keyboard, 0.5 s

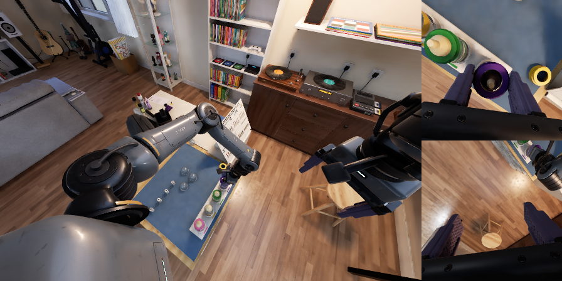R 253 312 97, 0 100 0, -42 0 91, 94. L 80 823 302, -35 94 4, 12 0 99, 53. Base. Camera 1736, 0 81 58, 100 0 0

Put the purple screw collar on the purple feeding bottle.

L> d1 f8 s1 j1 x10
